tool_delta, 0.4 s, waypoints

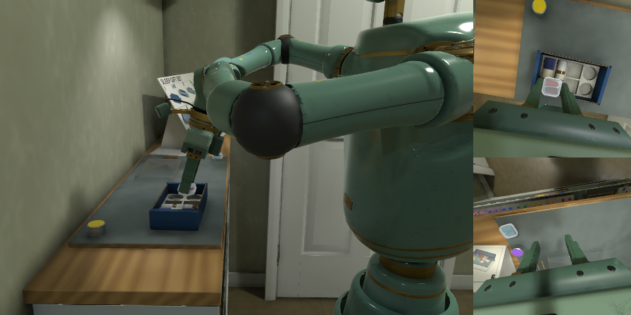R -67 264 1123, -17 99 -2, 9 -1 -100, 50. L -97 257 732, -28 96 -5, 4 6 100, 34. Base. Camera 349, 0 26 96, 100 -1 0

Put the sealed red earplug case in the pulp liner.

R516444504501500499500 L497527504505500501497 B500500500
